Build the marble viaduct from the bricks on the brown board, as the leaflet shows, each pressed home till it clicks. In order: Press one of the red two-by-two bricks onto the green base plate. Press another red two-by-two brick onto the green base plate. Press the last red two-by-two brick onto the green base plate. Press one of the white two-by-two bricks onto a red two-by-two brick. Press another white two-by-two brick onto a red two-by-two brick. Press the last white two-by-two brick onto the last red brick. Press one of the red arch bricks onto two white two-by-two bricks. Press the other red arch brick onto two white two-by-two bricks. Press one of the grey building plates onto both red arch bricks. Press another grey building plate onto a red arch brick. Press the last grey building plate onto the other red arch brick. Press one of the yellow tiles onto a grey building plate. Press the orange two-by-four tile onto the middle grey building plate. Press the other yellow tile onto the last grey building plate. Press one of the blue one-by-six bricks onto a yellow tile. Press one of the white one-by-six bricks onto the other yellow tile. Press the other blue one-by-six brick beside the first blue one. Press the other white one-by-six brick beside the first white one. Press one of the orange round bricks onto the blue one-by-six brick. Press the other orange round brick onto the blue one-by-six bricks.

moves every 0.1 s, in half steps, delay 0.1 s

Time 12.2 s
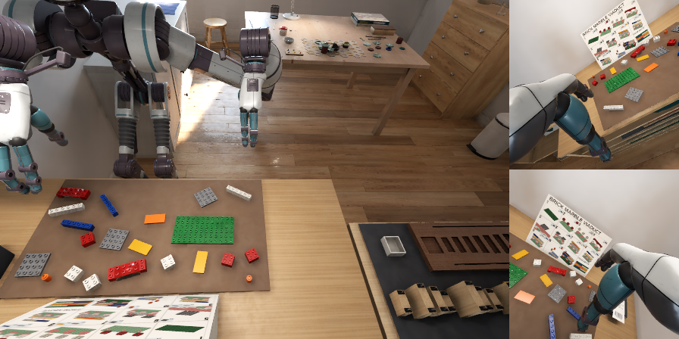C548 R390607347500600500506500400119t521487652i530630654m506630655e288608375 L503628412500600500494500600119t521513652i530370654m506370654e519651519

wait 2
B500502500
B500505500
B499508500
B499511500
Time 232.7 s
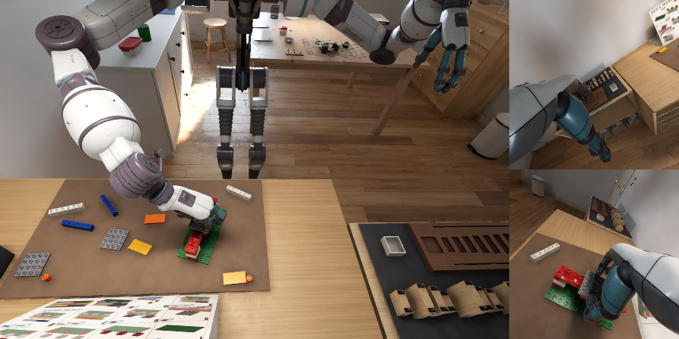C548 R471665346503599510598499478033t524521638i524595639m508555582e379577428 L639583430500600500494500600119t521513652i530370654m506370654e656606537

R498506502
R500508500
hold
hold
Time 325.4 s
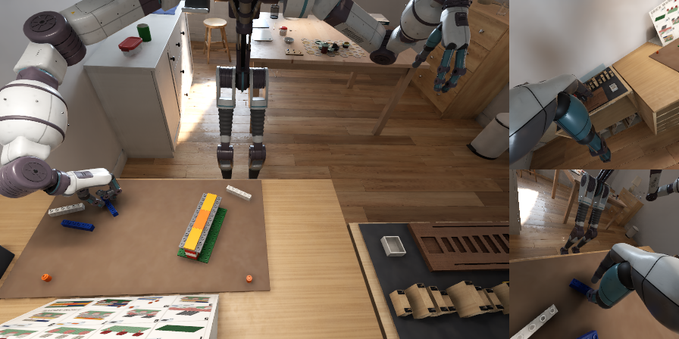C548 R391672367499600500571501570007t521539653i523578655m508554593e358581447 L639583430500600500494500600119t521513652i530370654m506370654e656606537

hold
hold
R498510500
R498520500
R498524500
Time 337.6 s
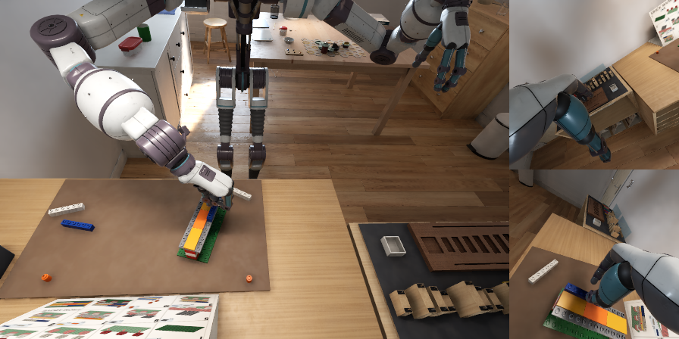C548 R483654354500600500596500472009t521535655i524575655m509555593e374577431 L639583430500600500494500600119t521513652i530370654m506370654e656606537

Rt500505499
R500502498
hold
hold
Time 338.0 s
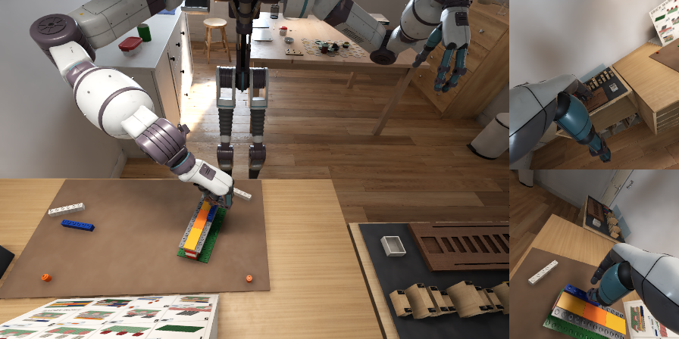C548 R483652354500600500596500472003t521541654i524575655m509555593e374577431 L639583430500600500494500600119t521513652i530370654m506370654e656606537

hold
R503492506500492500500t500497500i499503500e499492496
R506484513500482500500e501492496
R511484525500468500500e509500493
R519490536500454500500e521508489
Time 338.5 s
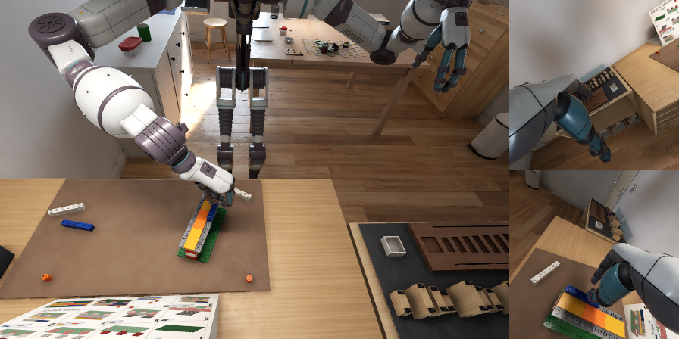C548 R483651354500600500597500476005t521540653i524576655m509555593e374576431 L639583430500600500494500600119t521513652i530370654m506370654e656606537

R524500543502442500500e530514482
R526502545502438502500
R524508547502436502500
R526506547502436500500
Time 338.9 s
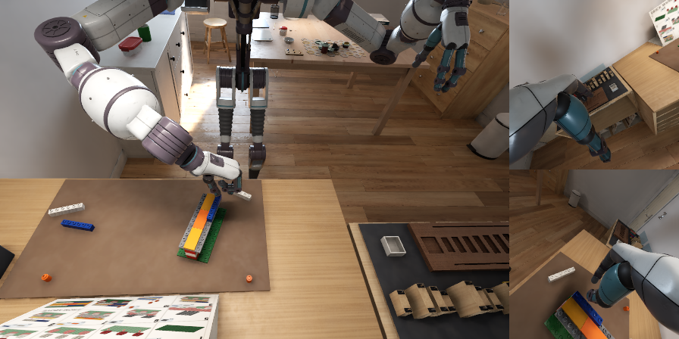C548 R488650364500600500599500517007t521539653i523578655m509555593e379578428 L639583430500600500494500600119t521513652i530370654m506370654e656606537

R527514549502436502500e551510473
R527526549502434502500e557510470
R526542547502436502500e561518472
R526560547502438502500e561528476
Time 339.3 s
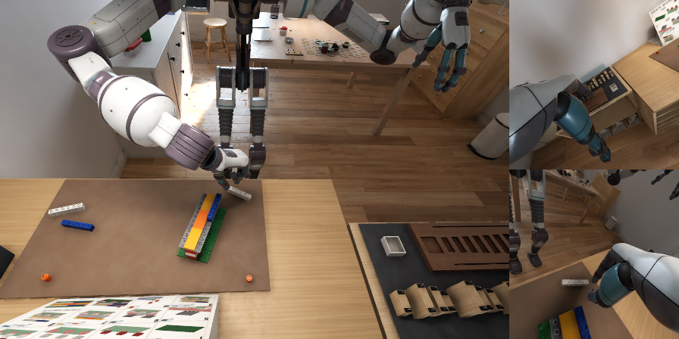C548 R493652374501600499580500560007t521539653i523578655m509555593e388581423 L639583430500600500494500600119t521513652i530370654m506370654e656606537

R522566542500446502500e558528480
R517566534500456502500e553528487
R511556521500472502500e539524493
R507544511500484502500e526520497
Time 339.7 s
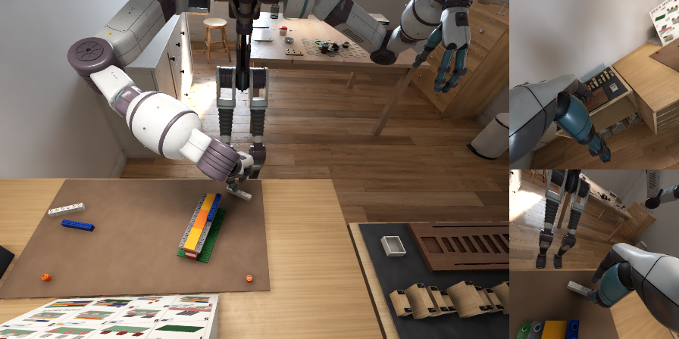C548 R498665382500600500550500587007t521539653i523578655m509555593e400587419 L639583430500600500494500600119t521513652i530370654m506370654e656606537

R502528504e514512498
R500516502
R498506500
R498506502
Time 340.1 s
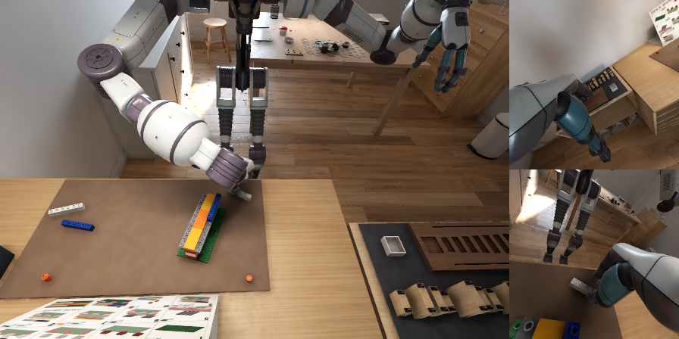C548 R499672384500600500544500590007t521539653i523578655m509555593e403590419 L639583430500600500494500600119t521513652i530370654m506370654e656606537

hold
hold
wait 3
R498510500
R496520501
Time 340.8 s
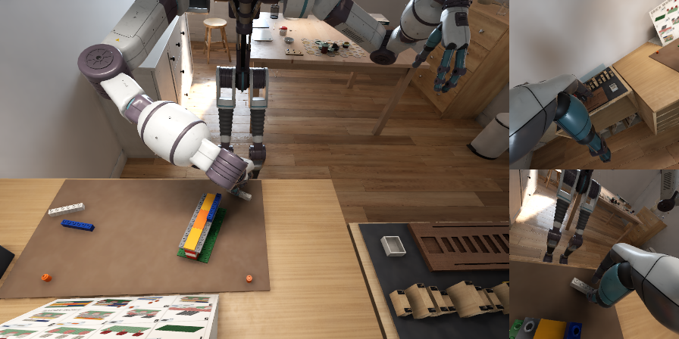C548 R498672384500600500544500590007t521539653i523578655m509555593e403590419 L639583430500600500494500600119t521513652i530370654m506370654e656606537

R498522502
R500516500
R500510500
hold
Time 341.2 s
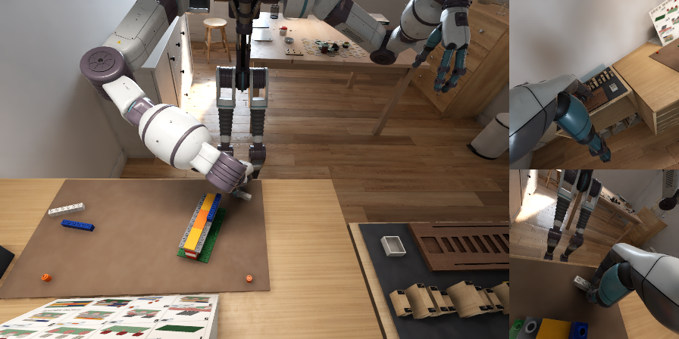C548 R498676384500600500544500590007t521539653i523578655m509555593e404592419 L639583430500600500494500600119t521513652i530370654m506370654e656606537

hold
hold
Rt500505500i500495500
Rt500506500i501494500
Rt500506500i501494500
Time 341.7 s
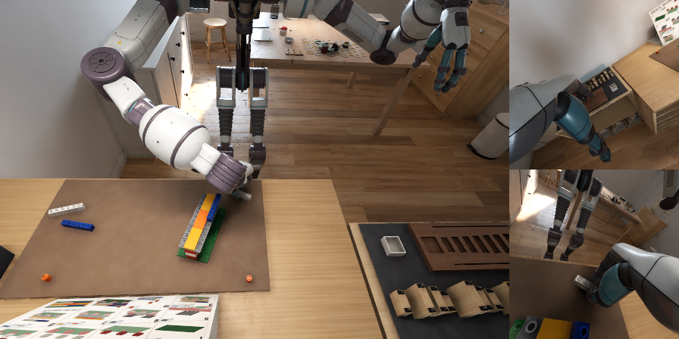C548 R498677384500600500544500590006t521539653i523577655m509555593e404592419 L639583430500600500494500600119t521513652i530370654m506370654e656606537

Rt500502499i500497499
Rt501506498i501494498m500500497
R500502500i501493498m500499496
Rt501507498i501493498
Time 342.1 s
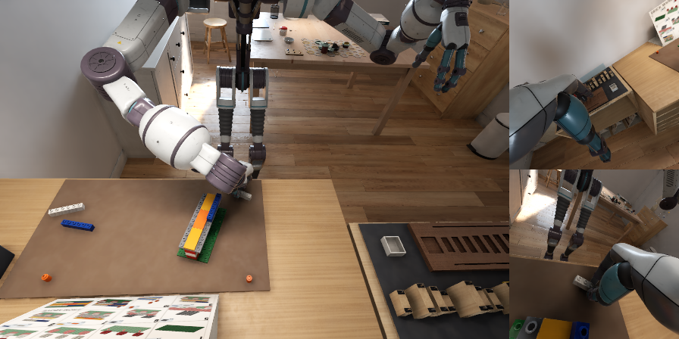C548 R498677384500600500544500590002t521542654i524574655m509555592e404592419 L639583430500600500494500600119t521513652i530370654m506370654e656606537

Rm500500496
Rm500500496
hold
Rm500500496
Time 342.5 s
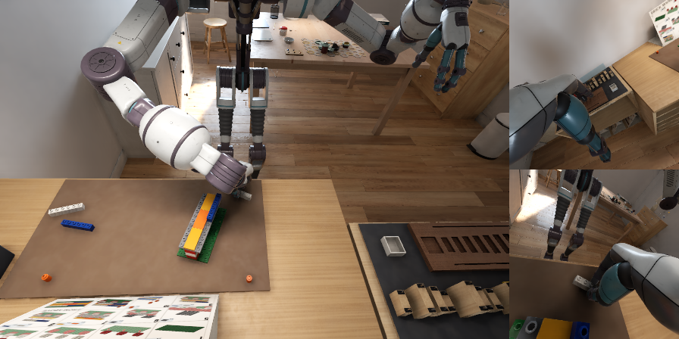C548 R498677384500600500544500590002t521542653i524573655m509554587e404592419 L639583430500600500494500600119t521513652i530370654m506370654e656606537

R500490498
R500472498500502500500
R494446489500508500500m500501498e481472496
R489424475500520500500e471460498
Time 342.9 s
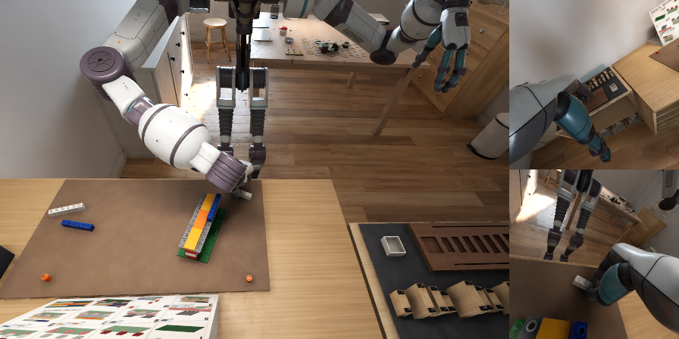C548 R498674384500600500544500590002t521542653i524573655m509554583e403591419 L639583430500600500494500600119t521513652i530370654m506370654e656606537

R480408458500532500500e462454501
R473404445502540500500e458456505
R467418434502550500500e457464510
R466442422500558498500e457472514
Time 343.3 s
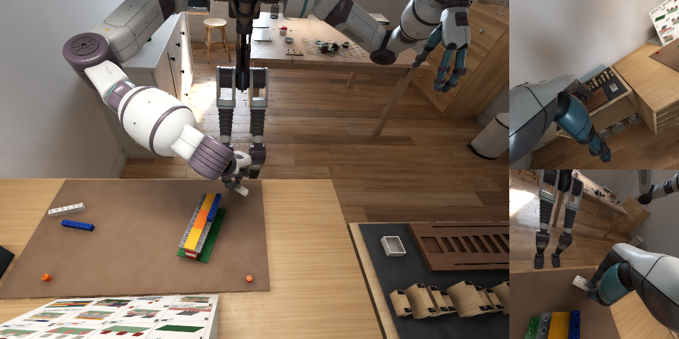C548 R494656376499600500562500578002t521542653i524573655m509555582e396582419 L639583430500600500494500600119t521513652i530370654m506370654e656606537

R461470414500564498500e462484515
R458490411500566500500e466492515
R458498411500566500500e472494514
R460500410498566500500e474494514
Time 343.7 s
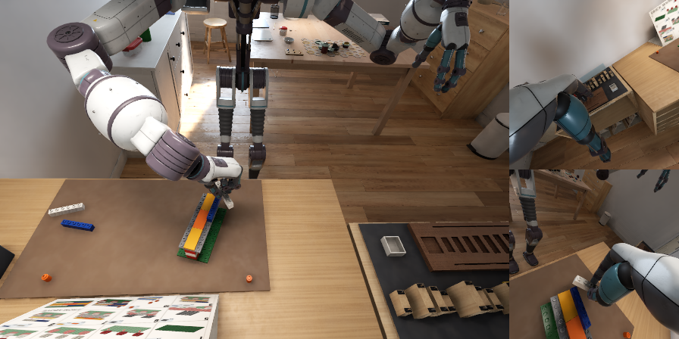C548 R486647358499600501590500543002t521542653i524573655m509555582e388578422 L639583430500600500494500600119t521513652i530370654m506370654e656606537

R463500414496564499500e477492513
R464506422496560501500e481494511
R467512432498552500500e487496508
R474526443498542500500e495504505
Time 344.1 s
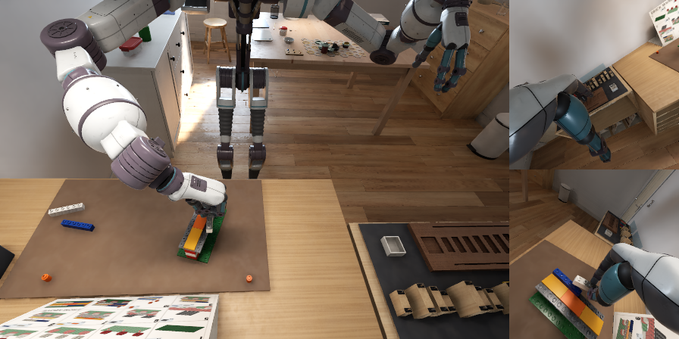C548 R478647340500600502600500497002t521542653i524573655m509555582e384576424 L639583430500600500494500600119t521513652i530370654m506370654e656606537

R483536462498530500500e499510504
R491538481e501514504
R499532494496504501500e502514502
R502522500e500510502
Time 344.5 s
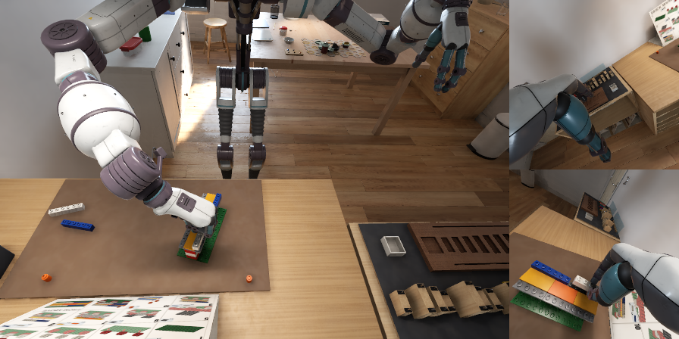C548 R474653331500600502597500475002t521542653i524573655m509555582e385578424 L639583430500600500494500600119t521513652i530370654m506370654e656606537

R500508500e500502502
R500506502
hold
hold
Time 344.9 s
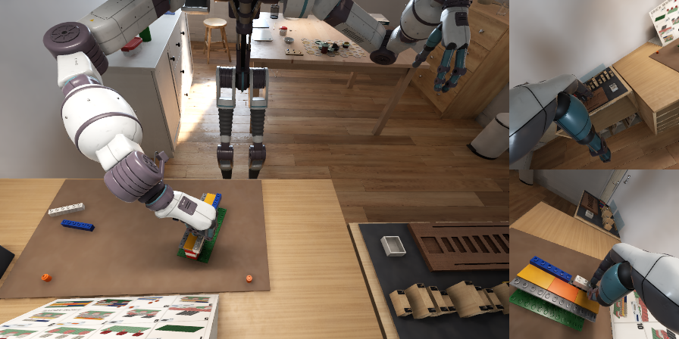C548 R474656331500600500597500475002t521542653i524573655m509555582e385579424 L639583430500600500494500600119t521513652i530370654m506370654e656606537

R500502500
hold
hold
hold
R503504506500502498500
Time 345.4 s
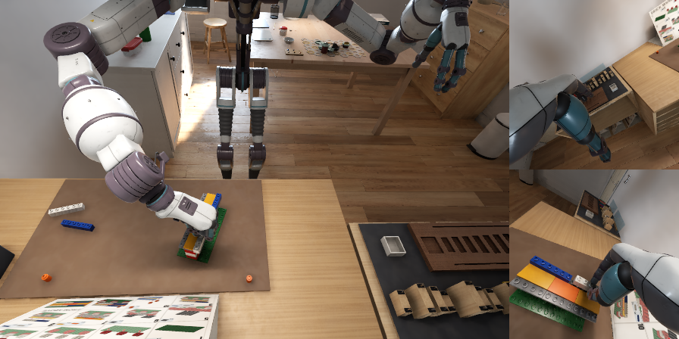C548 R474657331500600500597500475002t521542653i524573655m509555582e385579424 L639583430500600500494500600119t521513652i530370654m506370654e656606537

R503508510
R503508508500500498500
R502504502
R502506500
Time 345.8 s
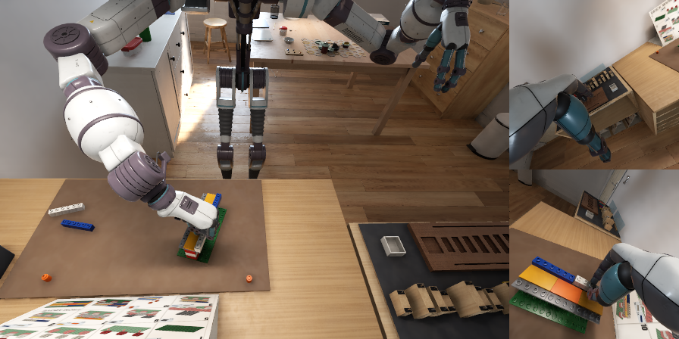C548 R475658333501600500597499474002t521542653i524573655m509555582e384580425 L639583430500600500494500600119t521513652i530370654m506370654e656606537

R500506500
R498502502
R497502504
R497502504
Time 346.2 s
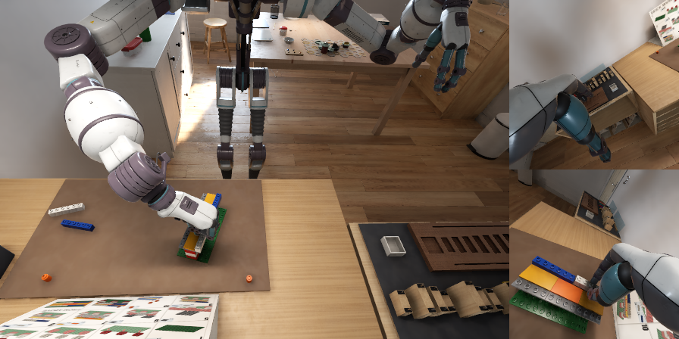C548 R475658333501600500597499474002t521542653i524574655m509555582e384581425 L639583430500600500494500600119t521513652i530370654m506370654e656606537

R497504504
hold
R498506500
hold
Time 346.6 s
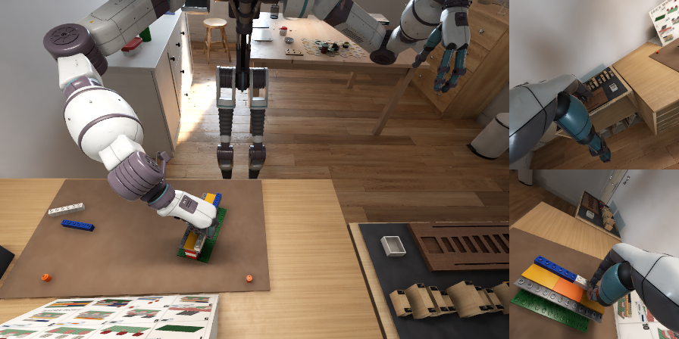C548 R474658333501600500597499474002t521542653i524574655m509555582e383581426 L639583430500600500494500600119t521513652i530370654m506370654e656606537

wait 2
Rt501503499i500497499
R500500500t500499500i500499500
Ri500501500
R498496500
R498488500t500499500i500501500
R500478500i500501500
R500472500t500497500i499503500
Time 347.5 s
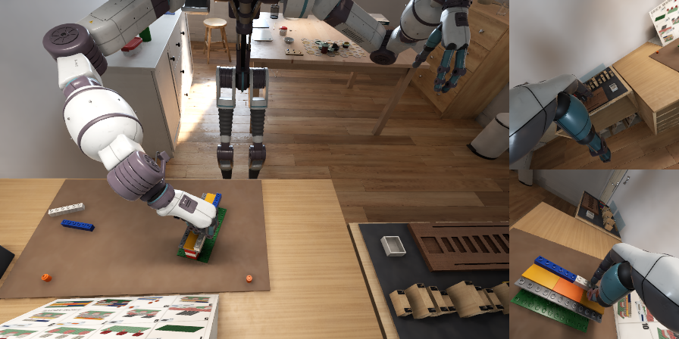C548 R474658334501600500597499474004t521541653i524575655m509555582e383580426 L639583430500600500494500600119t521513652i530370654m506370654e656606537

R500474500m500500503
R500486500m500501504
Ri500501499m500499508
Rt501500500
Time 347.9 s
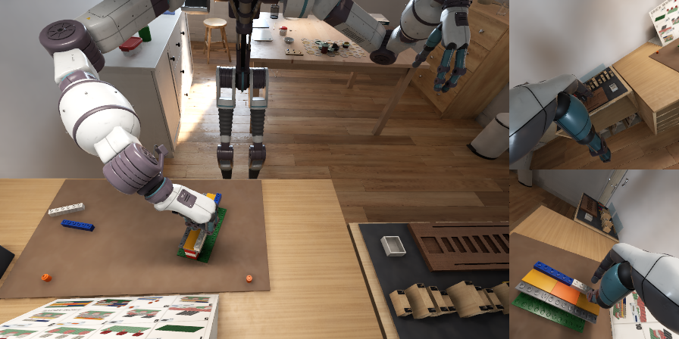C548 R474653333501600500597499474009t521538653i523578656m509555584e382578426 L639583430500600500494500600119t521513652i530370654m506370654e656606537

R500500500m500499505
Rt500502500i500498500m500500504
R509500495t500501500i500501500
R517500488500500502500t501507498i501494498m499500500
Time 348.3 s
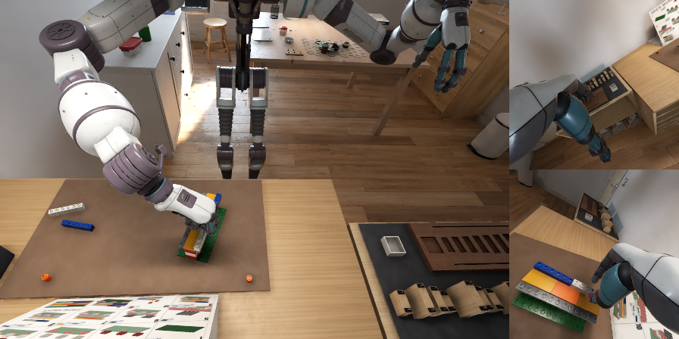C548 R474653334501600500597499474008t521538653i523578655m509554591e382578426 L639583430500600500494500600119t521513652i530370654m506370654e656606537

R520500485t500501500i500499500m499500500e522492483
R516500486i500501500
R511500491t501507498i501494498m501500498
R505498495t502519494i503483494m501500496
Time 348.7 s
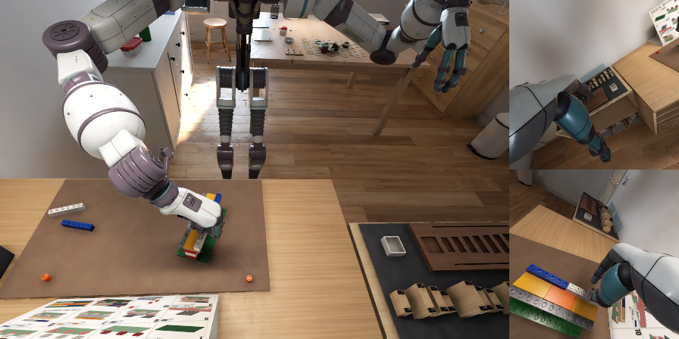C548 R478653331500600501597500474004t522541653i524576654m508554592e386578423 L639583430500600500494500600119t521513652i530370654m506370654e656606537

Rt502522492i503480493
R502500500m500500496
Rt499490503i498511504m500500504
Ri498510503
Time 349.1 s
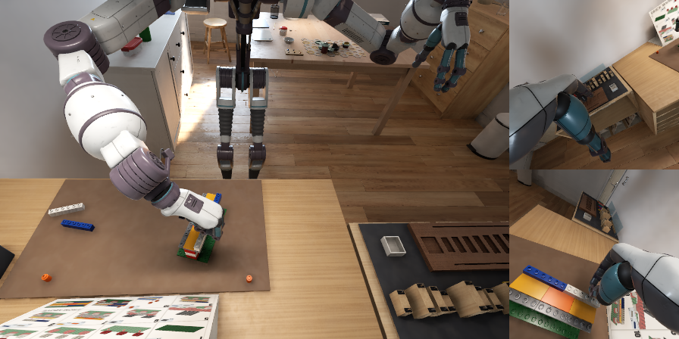C548 R478653330500600500597500474000t522552650i525566651m509554588e387578422 L639583430500600500494500600119t521513652i530370654m506370654e656606537

Rt500499501i500502501m500500503
Rt500496501i500502501m500500501
Rt500501500i500500501
R498502500t500504499i500496499m500500498
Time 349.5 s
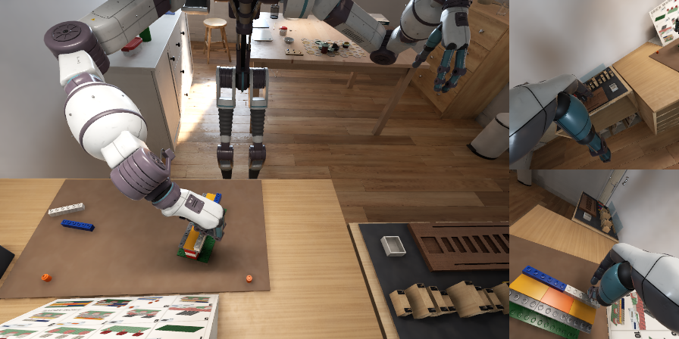C548 R479653330500600500597500474000t522546652i524572654m509554592e387578422 L639583430500600500494500600119t521513652i530370654m506370654e656606537

R498504500t500497501i499500500m500500501
R498506500
R500506500i499503501
R500510500
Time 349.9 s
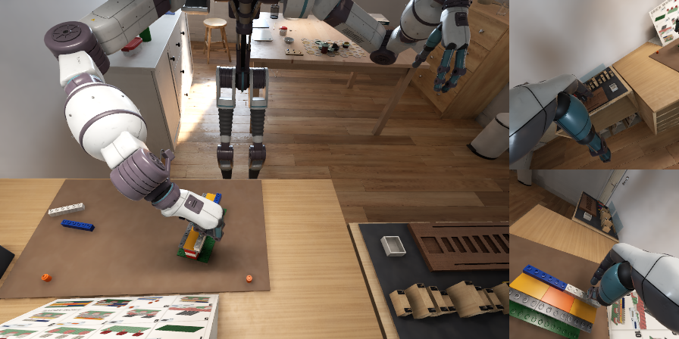C548 R478653330500600500597500474000t522544653i524573654m509554593e387578423 L639583430500600500494500600119t521513652i530370654m506370654e656606537

R498516500
R498518500
R496522502t499499500
R498522502
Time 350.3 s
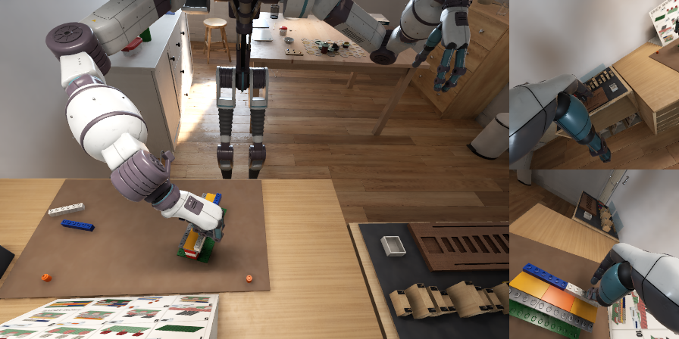C548 R478654330500600500597500474001t522543653i524574655m509554593e387579423 L639583430500600500494500600119t521513652i530370654m506370654e656606537

R498520500t500496501
Rt500495502
Rt500494502
R498518500500500500500t500493502
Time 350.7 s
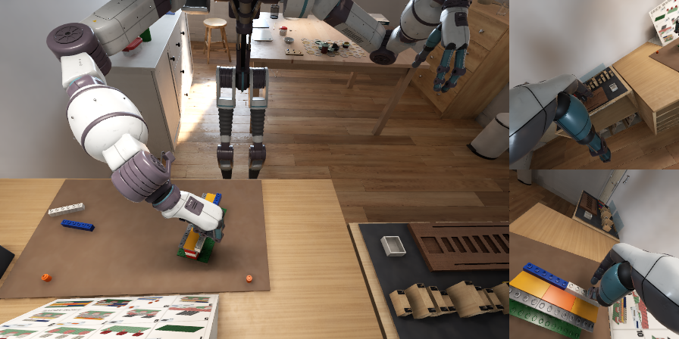C548 R478655330500600500597500474000t522545652i524574655m509554593e387579423 L639583431500600500494500600119t521513652i530370654m506370654e656606537

Rt499492502
hold
R494518501t499491502
hold
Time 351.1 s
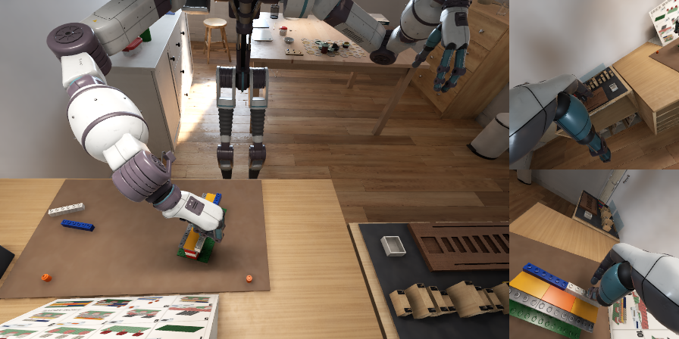C548 R478655330500600500597500474000t522545652i524574655m509554593e387579422 L639583431500600500494500600119t521513652i530370654m506370654e656606537

R494518501t499491502
Rt499492502
R496518501
Rt499491502
hold
Rt500491502
Rt500491503
hold
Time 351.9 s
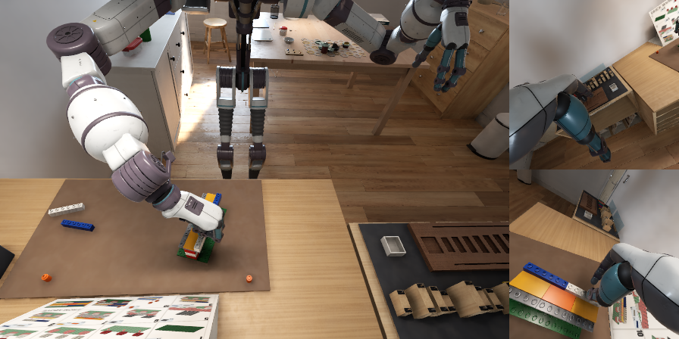C548 R478655330500600500597500474001t521543653i524574655m509554593e387579423 L639583431500600500494500600119t521513652i530370654m506370654e656606537

R494516501
R494510501
R494500501
R496494501t499497500
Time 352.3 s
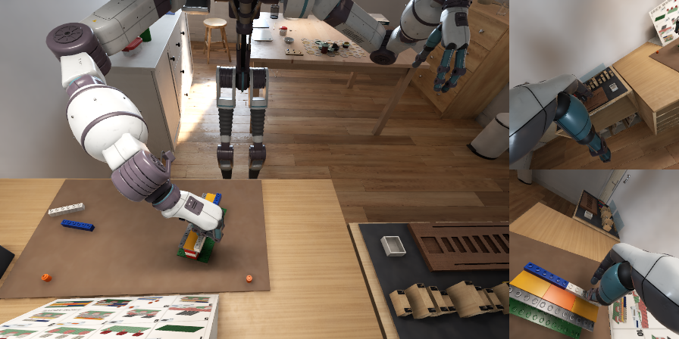C548 R477655331500600500597500474007t521537655i524574655m509554593e387579423 L639583430500600500494500600119t521513652i530370654m506370654e656606537

R498486500
R500486502t500505498
R500486500t500506498
R500492500
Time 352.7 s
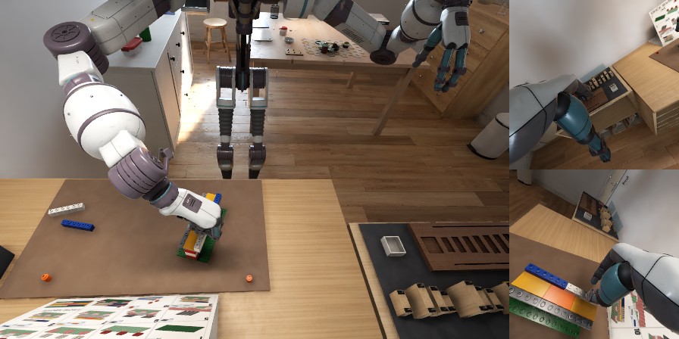C548 R477652331500600500597500474006t521538654i524574655m509554593e386578423 L639583430500600500494500600119t521513652i530370654m506370654e656606537

R500498500
Rt500501500
hold
R498500500500502500500t500498500i499503500
R484498502500508500500t500497500e485488506
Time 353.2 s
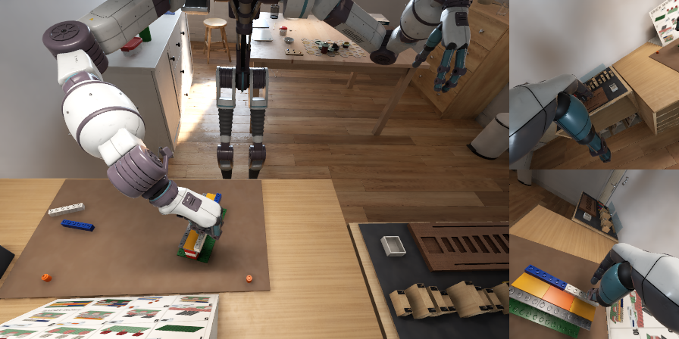C548 R477651330500600500597500474002t521542653i524574655m509554593e386578423 L639583430500600500494500600119t521513652i530370654m506370654e656606537

R463494507500514500500
R433496513500526500500i500502500
R408506518502538500500i500501500
R388512521500544500500e415478559
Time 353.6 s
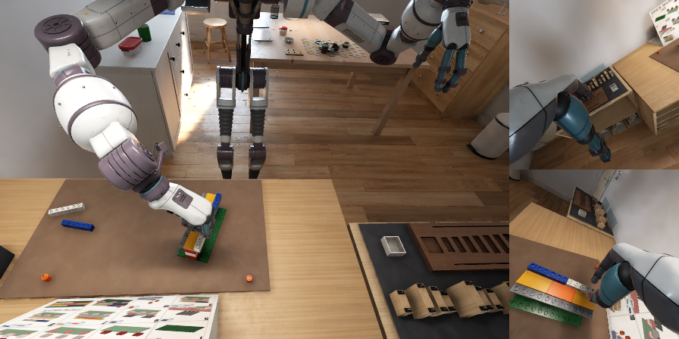C548 R472650331500600500594500467006t521539653i523577655m509554593e378575427 L639583430500600500494500600119t521513652i530370654m506370654e656606537

R382516521500546500500e416476565
R382522519500548500500e424482566
R382526519500548500500e432486565
R380524520500548500500e438486567
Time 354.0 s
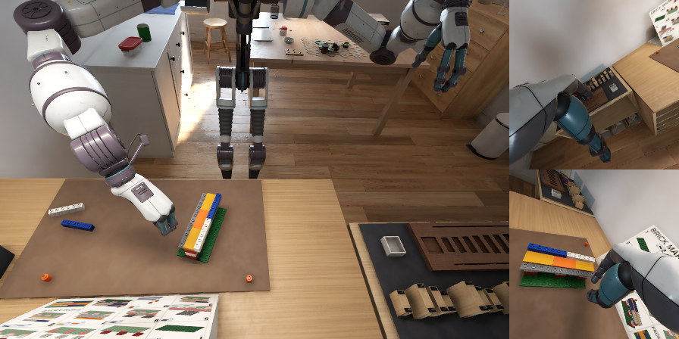C548 R445654336500600500575500434007t521539653i524578655m509554593e361571441 L639583430500600500494500600119t521513652i530370654m506370654e656606537

R380524522500548500500e444488566
R380522522500548500500e450492563
R380526522500548500500e455496560
R382526521500548500500e461498557
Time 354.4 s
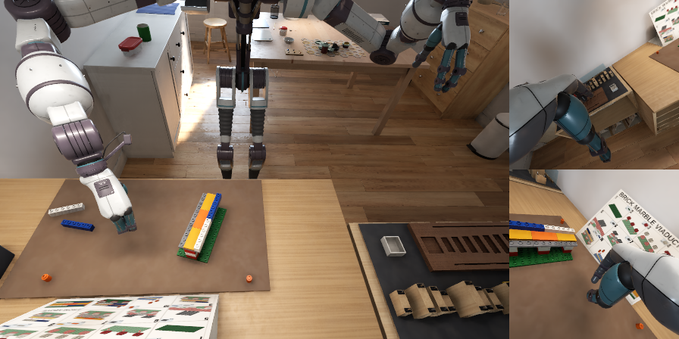C548 R419658340500600500547500412007t521539653i524578655m509554593e348568454 L639583430500600500494500600119t521513652i530370654m506370654e656606537

R382526519500548502500e468500552
R383524519500548502500e472502548
R387524519500548502500e477502543
R401524517500542502500e482504535
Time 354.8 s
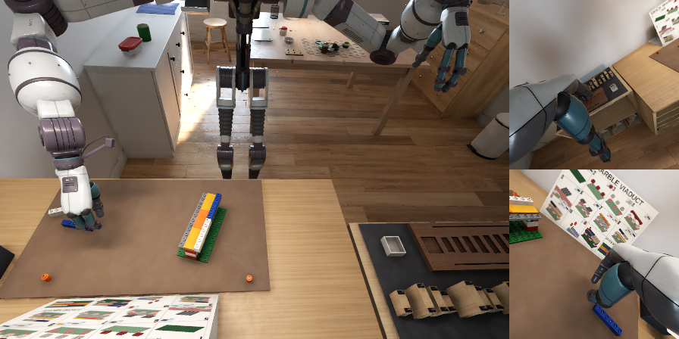C548 R393664345501600500513500401007t521539653i524578655m509554593e341568466 L639583430500600500494500600119t521513652i530370654m506370654e656606537

R417520513500534502500e487502526
R443528511500524502500e494506513
R466526504500514502500
R488522502500506502500
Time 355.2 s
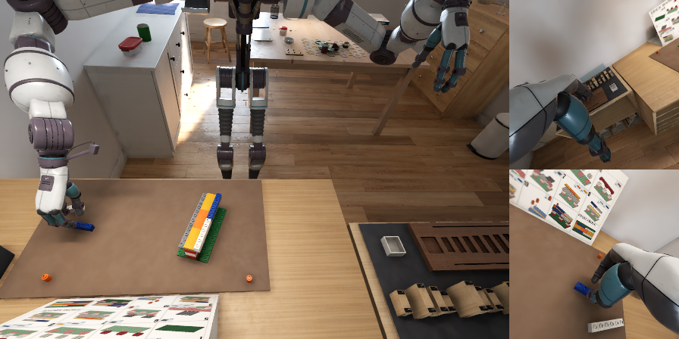C548 R375669348501600500487500401007t521539653i524578655m509554593e338569472 L639583430500600500494500600119t521513652i530370654m506370654e656606537

R498514500
R500506500
R500504500500500500500
hold
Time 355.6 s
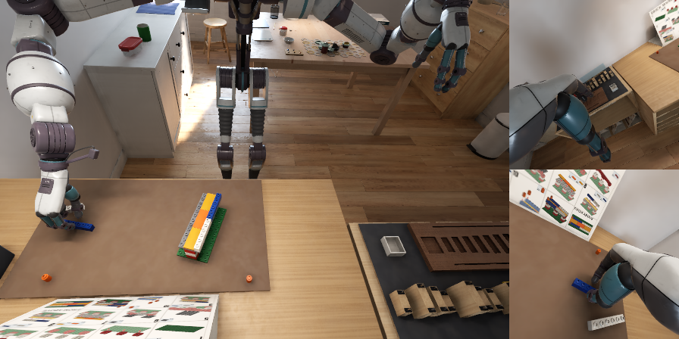C548 R374672348500600500485500401007t521539653i524578655m509554593e338570472 L639583430500600500494500600119t521513652i530370654m506370654e656606537

hold
hold
R496510499
R494520497
R494524497
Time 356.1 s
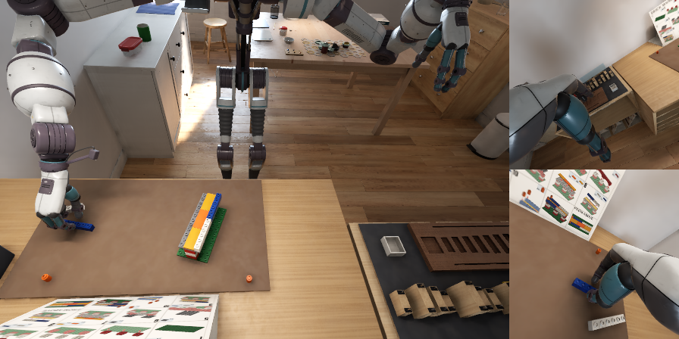C548 R373673348500600500485500401007t521539653i524578655m509554593e338570471 L639583430500600500494500600119t521513652i530370654m506370654e656606537

R498518498
R500510500
hold
hold
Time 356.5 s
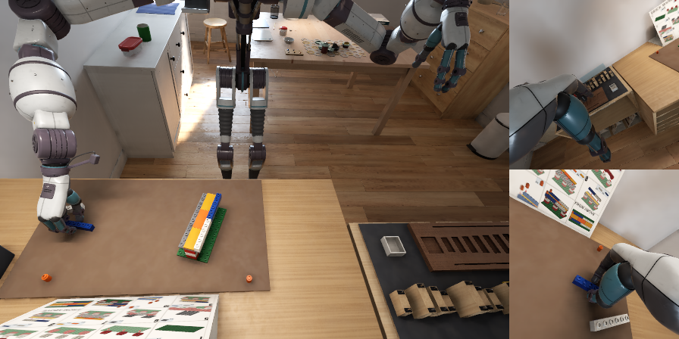C548 R373677347500600500485500401007t521539653i524578655m509554593e339572470 L639583430500600500494500600119t521513652i530370654m506370654e656606537

Rt500502500i500499500
Rt500505500i500496500
hold
Rt500505500i500495500
Rt500502499i500498499
